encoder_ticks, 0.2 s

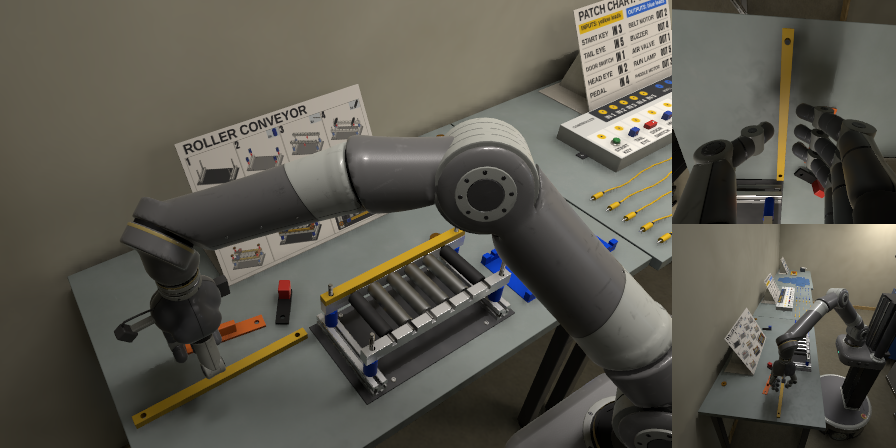R joints -31 40 22 75 -39 79 31, 527 454 892, 2 -1 -100, 100 3 2, 26, tips 0 -26 175, 30 24 178, 0 24 178, -30 24 178. Torso joints 630. Base. Camera -20 523 1635, 64 -38 -67, -52 -85 -1
1695,2509,2299,2905,1601,2946,2400,26,0,-26,175,30,24,178,0,24,178,-30,24,178,630,0,0,2048

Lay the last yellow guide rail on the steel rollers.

1685,2533,2296,2902,1604,2914,2422,27,0,-26,175,30,24,178,0,23,178,-30,24,178,630,0,0,2048
